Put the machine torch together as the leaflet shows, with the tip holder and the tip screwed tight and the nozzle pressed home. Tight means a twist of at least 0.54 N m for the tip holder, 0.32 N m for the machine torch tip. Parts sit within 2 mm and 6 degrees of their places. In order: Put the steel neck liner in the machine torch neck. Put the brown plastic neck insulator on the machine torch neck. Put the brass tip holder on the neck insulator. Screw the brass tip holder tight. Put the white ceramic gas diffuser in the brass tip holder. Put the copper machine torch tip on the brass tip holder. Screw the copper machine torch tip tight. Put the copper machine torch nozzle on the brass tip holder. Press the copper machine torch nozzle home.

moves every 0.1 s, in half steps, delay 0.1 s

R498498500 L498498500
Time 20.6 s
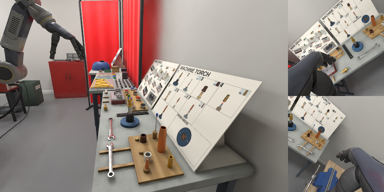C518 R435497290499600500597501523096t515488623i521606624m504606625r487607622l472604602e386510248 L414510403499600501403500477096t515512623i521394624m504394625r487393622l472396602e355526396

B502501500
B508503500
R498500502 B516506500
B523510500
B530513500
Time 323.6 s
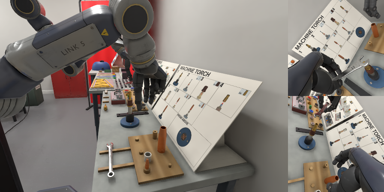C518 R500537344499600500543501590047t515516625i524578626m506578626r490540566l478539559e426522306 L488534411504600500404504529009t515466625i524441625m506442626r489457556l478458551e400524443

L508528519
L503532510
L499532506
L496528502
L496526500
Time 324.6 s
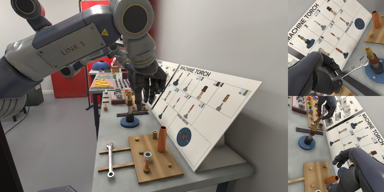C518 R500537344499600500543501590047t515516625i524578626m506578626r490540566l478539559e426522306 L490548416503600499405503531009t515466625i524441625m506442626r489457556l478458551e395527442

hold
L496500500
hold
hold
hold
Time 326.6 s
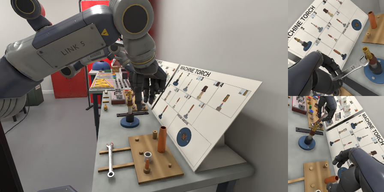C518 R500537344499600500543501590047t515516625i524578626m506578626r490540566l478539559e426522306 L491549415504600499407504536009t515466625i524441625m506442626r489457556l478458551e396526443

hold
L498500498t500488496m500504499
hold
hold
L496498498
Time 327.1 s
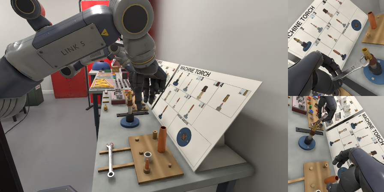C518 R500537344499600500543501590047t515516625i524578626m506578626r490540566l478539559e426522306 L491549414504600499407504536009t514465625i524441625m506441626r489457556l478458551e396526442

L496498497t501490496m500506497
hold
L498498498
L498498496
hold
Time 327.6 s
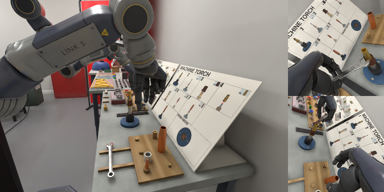C518 R500537344499600500543501590047t515516625i524578626m506578626r490540566l478539559e426522306 L491549414504600499407504535009t514465624i524441625m507441626r489457556l478458551e396526442

L498498496
hold
L497498494
L495496493
L496498500t503489497i499504499
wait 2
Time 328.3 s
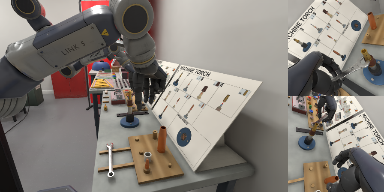C518 R500537344499600500543501590047t515516625i524578626m506578626r490540566l478539559e426522306 L491549414504600499407504535009t513465624i524442625m507441626r489457556l478458551e396526442

hold
hold
hold
hold
hold
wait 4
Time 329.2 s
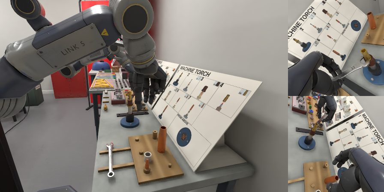C518 R500537344499600500543501590047t515516625i524578626m506578626r490540566l478539559e426522306 L491549413504600499407504536009t515465624i524441625m507441626r489457556l478458551e396526442

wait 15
L498496500
hold
hold
hold
hold
L498496498
hold
L496498498
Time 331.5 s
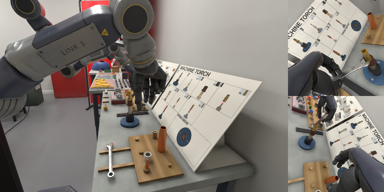C518 R500537344499600500543501590047t515516625i524578626m506578626r490540566l478539559e426522306 L491549413504600499407504536009t515465624i524441625m507441626r489457556l478458551e396526442

L496500498
L498500498
hold
L498498498
hold
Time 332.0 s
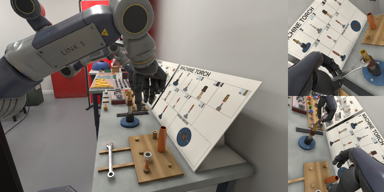C518 R500537344499600500543501590047t515516625i524578626m506578626r490540566l478539559e426522306 L491549413504600499407504536009t515465624i524441625m507441626r489457556l478458551e396526442

hold
L498498500t503490497i499505498m499506497
L498498498
hold
L498498498
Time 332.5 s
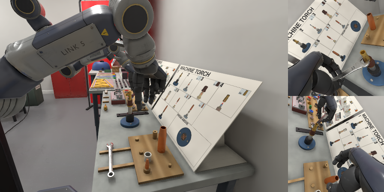C518 R500537344499600500543501590047t515516625i524578626m506578626r490540566l478539559e426522306 L491549413504600499407504536009t515466624i524441625m506442625r489457556l478458551e396526442

L498498498
L498498498
L498498498
L498498498
L498498498
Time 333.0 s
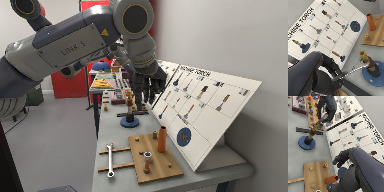C518 R500537344499600500543501590047t515516625i524578626m506578626r490540566l478539559e426522306 L491549412504600499407504536009t515466624i523442625m506442625r489457556l478458551e396526442

L498498498
L498498498
L498498498
hold
L498498496
hold
L497498494
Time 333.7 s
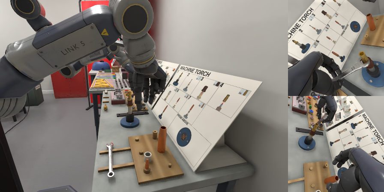C518 R500537344499600500543501590047t515516625i524578626m506578626r490540566l478539559e426522306 L491549411504600499407504535009t515466624i523442625m506442625r489457556l478458551e396526442

L498498500
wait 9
Lt502489497m500504499
hold
hold
hold
hold
hold
hold
L496498500500498500500
hold
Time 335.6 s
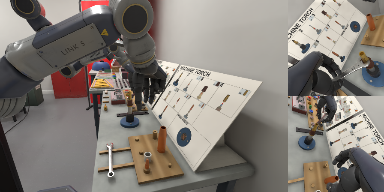C518 R500537344499600500543501590047t515516625i524578626m506578626r490540566l478539559e426522306 L491549412504600499407504536009t515466624i523442625m506442626r489457556l478458551e396526442

L496498500500496500500
hold
L496498500500498500500
hold
hold
hold
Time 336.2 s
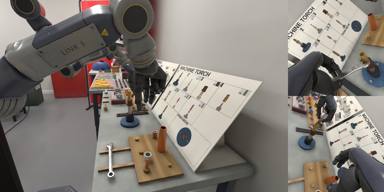C518 R500537344499600500543501590047t515516625i524578626m506578626r490540566l478539559e426522306 L490548412504600499406504533009t515466624i524442625m506442626r489457556l478458551e396527441

Lt502489497i500504499m500505498
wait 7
L496498498
L496500498500498500500
hold
L498498498
hold
L498498498
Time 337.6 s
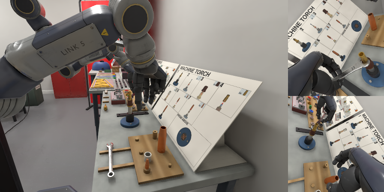C518 R500537344499600500543501590047t515516625i524578626m506578626r490540566l478539559e426522306 L490549411504600499405504532009t515466624i524442625m507442626r489457556l478458551e395527441

hold
L498500498
hold
L496498498
L496498498
L498498498500498500500
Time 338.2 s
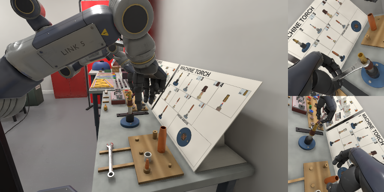C518 R500537344499600500543501590047t515516625i524578626m506578626r490540566l478539559e426522306 L490549411504600499405504532009t515466624i524442625m507442626r489457556l478458551e395527441

L498498500m499506497
L496498500
hold
hold
hold
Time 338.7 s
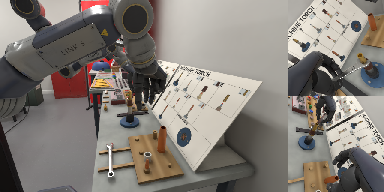C518 R500537344499600500543501590047t515516625i524578626m506578626r490540566l478539559e426522306 L490549410503600500405503532009t515466624i524442625m506442626r489457556l478458551e395527441

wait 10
L500498500500502500500
L502498500500504500500
L502498498500506500500
L502498498500506500500
hold
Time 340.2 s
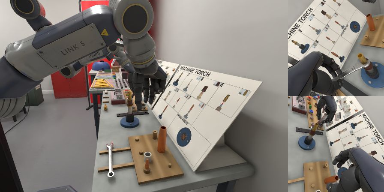C518 R500537344499600500543501590047t515516625i524578626m506578626r490540566l478539559e426522306 L491549410503600500406503535009t515466624i524442625m506442625r489457556l478458551e396526441

hold
hold
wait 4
L500498500500502500500
L502498500500504500500
L502498498500506498500
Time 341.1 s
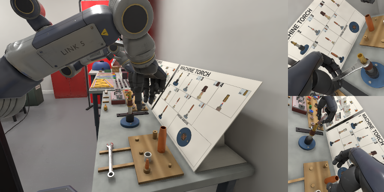C518 R500537344499600500543501590047t515516625i524578626m506578626r490540566l478539559e427522306 L491549410503600500407503537009t515466624i524442625m506442625r489457556l478458551e397526442

L502498498500506498500
L500500500
hold
Lt503489497i499504499m500504499
hold
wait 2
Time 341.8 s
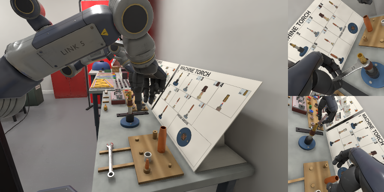C518 R500537344499600500543501590047t515516625i524578626m506578626r490540566l478539559e427522306 L492549410504600499408504540009t516467625i524442625m506443626r489457556l478458551e397526442

hold
L502498498500502500500
L504498498500504500500
L504500498498506500500
L502500498498506500500
hold
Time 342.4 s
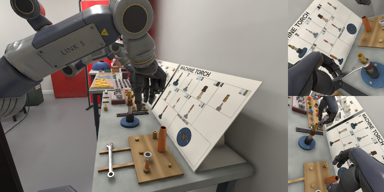C518 R500537344499600500543501590047t515516625i524578626m506578626r490540566l478539559e427522306 L492549410503600499410504543009t516467625i524443625m506443626r489457556l478458551e398525442

hold
hold
Lt501488497i499503499
hold
L500498500
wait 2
L502498498502502500500
L504498498502506500500
L504498498500506500500
L504498498498504500500
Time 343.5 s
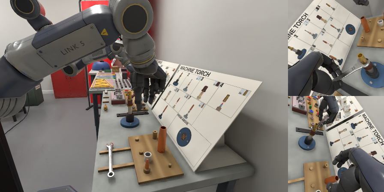C518 R500537344499600500543501590047t515516625i524578626m506578626r490540566l478539559e427522306 L493549409503600499411503545009t515467625i523443625m506443626r489457556l478458551e400524443

L502498498500504498500
L500498498500502498500i500502499
L500498498
hold
hold
hold
Lt501487496
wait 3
L502498498500502500500
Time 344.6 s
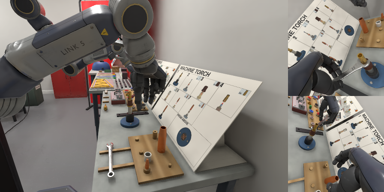C518 R500537344499600500543501590047t515516625i524578626m506578626r490540566l478539559e427522306 L493549409503600499412504548009t515467625i524443625m506443626r489457556l478458551e400524443

L502498498500504500500
L502498498500504500500
L502498498
hold
hold
hold
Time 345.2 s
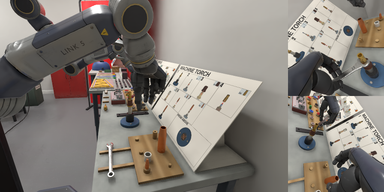C518 R500537344499600500543501590047t515516625i524578626m506578626r490540566l478539559e427522306 L493549409503600499413503550010t515468625i524443625m506443626r489457556l478458551e401524443

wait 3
L502498498500502498500
hold
L504498498500504500500m500502498
hold
hold
Lm499502499
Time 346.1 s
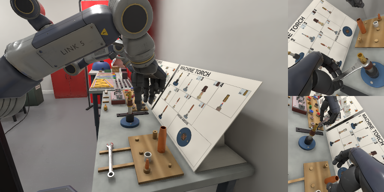C518 R500537344499600500543501590047t515516625i524578626m506578626r490540566l478539559e427522306 L494549409503600499414503552010t515468625i524443625m507443625r489457556l478458551e402523443

Lt500487496
hold
Lm500502500
L502498498
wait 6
L500498498
Li500501499
hold
hold
hold
hold
L502498498500502498500
L504498498500504498500
L503498496500504500500
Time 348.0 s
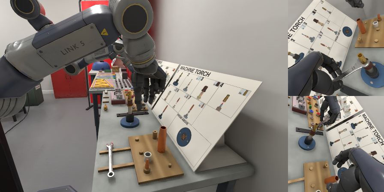C518 R500537344499600500543501590047t515516625i524578626m506578626r490540566l478539559e427522306 L494549409503600499415503552010t515468625i524442624m506443625r489457556l478458551e402523443

L503498496500504500500i499501500
hold
hold
Lt500486496
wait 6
L504498498500502500500
L503498496500504500500i500501500
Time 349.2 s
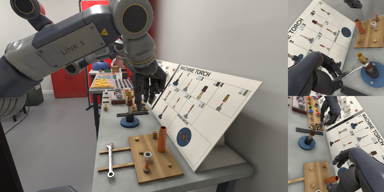C518 R500537344499600500543501590047t515516625i524578626m506578626r490540566l478539559e427522306 L494549409503600499416503554010t515468625i523442624m506443625r489457556l478458551e402523444

L503498496500504498500
L504498498500504498500
L504498498
Lt499486496
hold
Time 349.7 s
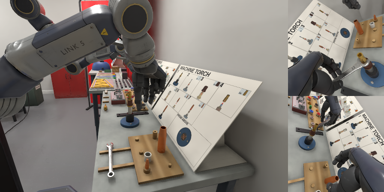C518 R500537344499600500543501590047t515516625i524578626m506578626r490540566l478539559e427522306 L495549408503600499418503557010t515468625i523442625m506444625r489457556l478458551e403522444

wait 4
Lm500501500
hold
hold
L504498498500502500500m500501499
L504496498500504500500
L506496497500504498500
L506498497500504498500
hold
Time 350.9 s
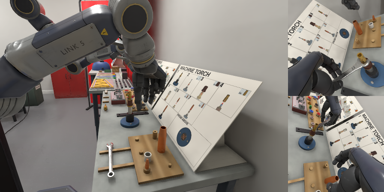C518 R500537344499600500543501590047t515516625i524578626m506578626r490540566l478539559e427522306 L495549408503600499419503559010t515468625i523442625m506443625r489457556l478458551e404522444

hold
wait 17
L502496498
L500496500500496498500
L500498500500494500500
L500498500500496500500
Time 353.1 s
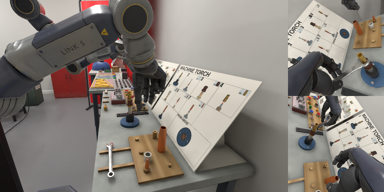C518 R500537344499600500543501590047t515516625i524578626m506578626r490540566l478539559e427522306 L495549408503600499419503559010t515468625i523442625m506443625r489457556l478458551e404522444

L498498500500496498500
L498498500500494498500
L496498500500494500500
L496498500500496500500m500503499
hold
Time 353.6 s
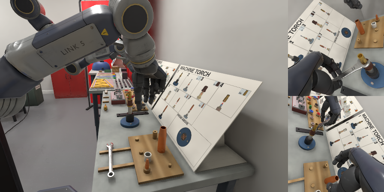C518 R500537344499600500543501590047t515516625i524578626m506578626r490540566l478539559e427522306 L495549408503600499416503555009t514466625i524442625m506442626r489457556l478458551e403522444

Lt501487496
L498498500
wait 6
L498498500500498500500
L496498502500496500500
hold
L496500502500498500500
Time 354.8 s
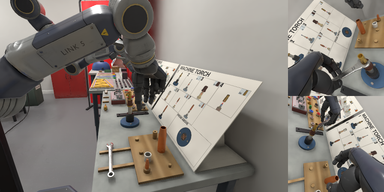C518 R500537344499600500543501590047t515516625i524578626m506578626r490540566l478539559e426522306 L494549409503600499415504553009t514465625i524441625m506441626r489457556l478458551e402523443

L496500500500498500500
Lt501489496i500503499m500505498
L498498500
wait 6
L498498502
L499498506
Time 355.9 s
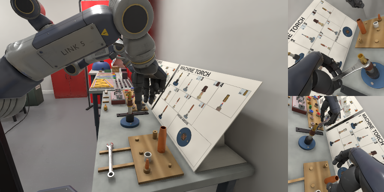C518 R500537344499600500543501590047t515516625i524578626m506578626r490540566l478539559e426522306 L494549409503600499415504552009t514465624i524441625m507441626r489457556l478458551e402523443

L499498508
L499498508
L501498510
L501498510
L498498500t501489497m499506498
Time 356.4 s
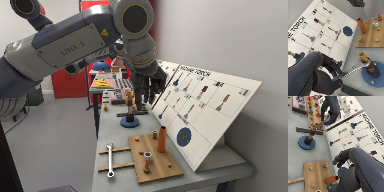C518 R500537344499600500543501590047t515516625i524578626m506578626r490540566l478539559e426522306 L495549410503600499415503552009t515465624i524441625m507441626r489457556l478458551e402523444

hold
hold
hold
hold
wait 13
L498498500500498500500
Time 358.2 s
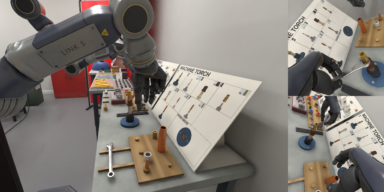C518 R500537344499600500543501590047t515516625i524578626m506578626r490540566l478539559e426522306 L495549410503600499415503552009t514465624i524441625m506441626r489457556l478458551e402523444

hold
L496498498
L496498500
L498498502
L498498504
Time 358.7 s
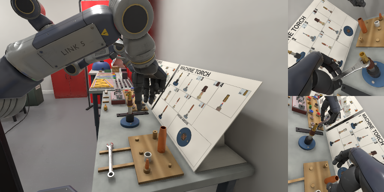C518 R500537344499600500543501590047t515516625i524578626m506578626r490540566l478539559e426522306 L494549410503600499414503551009t514465624i524441625m506441626r489457556l478458551e402523444

L499498506
L501498508
L501498508
L501498510m500507497
L501498510
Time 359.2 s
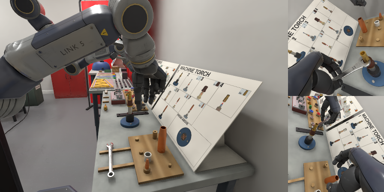C518 R500537343499600500543501590047t515516625i524578626m506578626r490540566l478539559e426522306 L495549411503600499414503552009t516465624i524441625m506441626r489457556l478458551e402523444

L501498510
L499498508
L499498506
L498498504
hold
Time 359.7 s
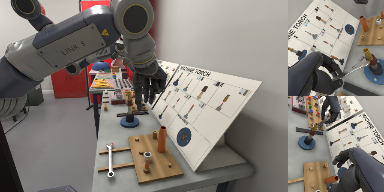C518 R500537344499600500543501590047t515516625i524578626m506578626r490540566l478539559e427522306 L495549413503600499414503551009t516465624i524441625m507441626r489457556l478458551e402523444

L500498504
hold
hold
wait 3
L496498498
hold
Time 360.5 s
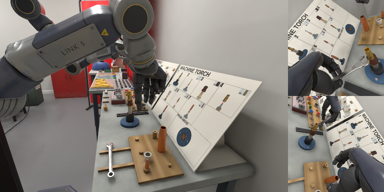C518 R500537344499600500543501590047t515516625i524578626m506578626r490540566l478539559e426522306 L496549414503600499414503551009t516465624i524440625m507441626r489457556l478458551e402523445

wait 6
Lt500490497i499504499
hold
hold
hold
hold
hold
L496496500
L496492500500498500500
L498486502
L498478504500498500500
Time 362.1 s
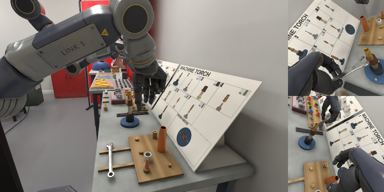C518 R500537344499600500543501590047t515516625i524578626m506578626r490540566l478539559e426522306 L495548413503600499414503551009t516465624i524440625m507442626r489457556l478458551e402523444

L498472502500496500500
L498470502
L496470500500496500500
L494468499i499502499m499508496
L492470497500496500500
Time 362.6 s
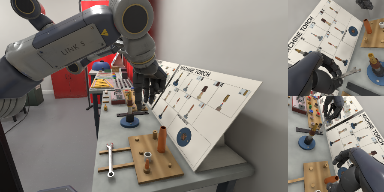C518 R500537344499600500543501590047t515516625i524578626m506578626r490540566l478539559e426522306 L496541414503600499412503548005t517463624i523444624m506441626r489457556l478458551e404521445

L492472497
L491476495500496500500
L493478495t497492498
L494484497
L496490498
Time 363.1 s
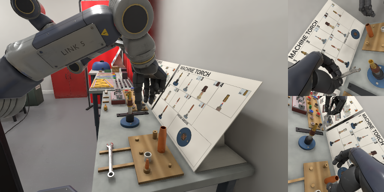C518 R500537344499600500543501590047t515516625i524578626m506578626r490540566l478539559e426522306 L494534412503600499411503545004t517463624i522445624m506442626r489457556l478458551e406520445

hold
L498496500
hold
hold
L494500503t496492497
